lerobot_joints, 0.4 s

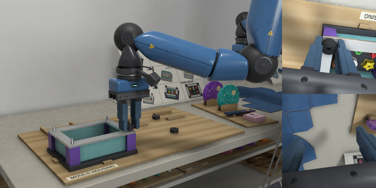R joints 8 11 103 0 -114 -8, 485 -272 141, 0 0 -100, 0 100 0, 94. L joints 48 0 107 0 -107 -54, 319 476 89, 0 0 -100, 12 99 0, 26. Torso joints 793. Base. Camera -318 960 345, 76 -62 -21, -63 -77 1
{"right_j1.pos": 7.9, "right_j2.pos": 10.8, "right_j3.pos": 103.5, "right_j4.pos": 0.0, "right_j5.pos": -114.3, "right_j6.pos": -7.9, "right_grip.pos": 100, "left_j1.pos": 47.6, "left_j2.pos": 0.4, "left_j3.pos": 106.7, "left_j4.pos": 0.3, "left_j5.pos": -107.1, "left_j6.pos": -54.3, "left_grip.pos": 28, "t1.pos": 793.0, "forward.pos": 0.0, "left.pos": 0.0, "turn_left.pos": 0.0}

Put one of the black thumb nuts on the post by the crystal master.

{"right_j1.pos": 7.8, "right_j2.pos": 10.8, "right_j3.pos": 103.5, "right_j4.pos": 0.0, "right_j5.pos": -114.4, "right_j6.pos": -7.8, "right_grip.pos": 100, "left_j1.pos": 47.7, "left_j2.pos": 0.7, "left_j3.pos": 106.1, "left_j4.pos": 0.2, "left_j5.pos": -107.0, "left_j6.pos": -108.7, "left_grip.pos": 1, "t1.pos": 792.9, "forward.pos": 0.0, "left.pos": 0.0, "turn_left.pos": 0.0}
